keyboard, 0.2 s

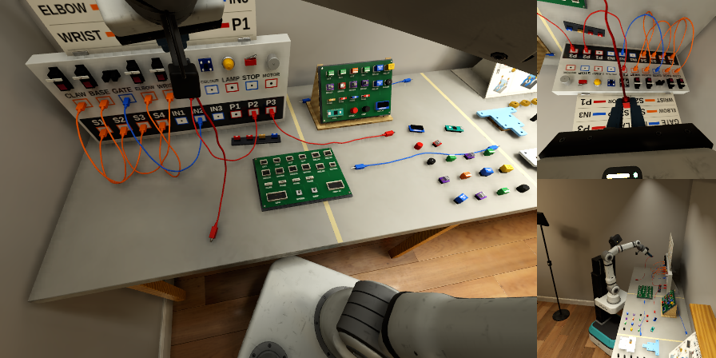R -136 148 338, -31 67 68, -91 -1 -41, 12. Base. Head 21 56. Camera 498, 0 83 56, 100 0 0

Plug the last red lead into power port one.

> d12 f14 w19 k3 e8 l1 x12
